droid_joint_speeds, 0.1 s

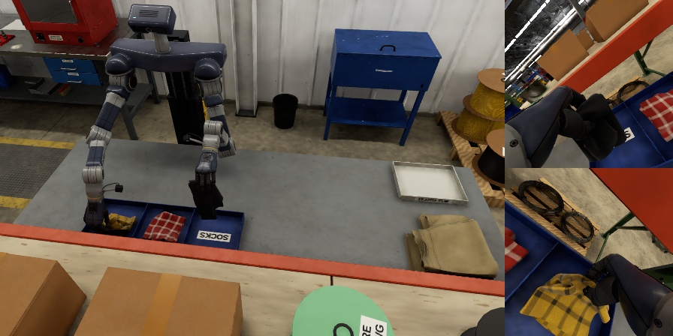R joints 8 63 -47 45 31 -71 25, 683 -112 67, -17 0 -98, 98 1 -17, 1, tips 14 42 122, 22 58 125, 5 59 124, -13 55 122, -27 56 109. L joints 31 34 -18 111 19 -82 -2, 563 282 228, 38 0 -93, -93 0 -38, 5, tips 17 -41 122, 21 -61 125, 4 -60 125, -13 -56 121, -28 -57 109. Torso joints 591. Base. Camera 1393 618 1183, -71 -12 -70, -15 99 -2

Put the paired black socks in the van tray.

[-0.11, 0.03, 0.02, -0.28, 0.01, 0.19, -0.05, 1.00, 0.000, 0.000, 0.000, 0.000, 0.000, 0.000, 0.000, 0.000, 0.000, 0.000, 0.000, 0.000, 0.000, 0.000, 0.000, 0.00, 0.00, 0.00, 0.00, 0.00, 0.00, 0.00, 1.00, 0.000, 0.000, 0.000, 0.000, 0.000, 0.000, 0.000, 0.000, 0.000, 0.000, 0.000, 0.000, 0.000, 0.000, 0.000, 0.000, 0.000, 0.000, 0.00]
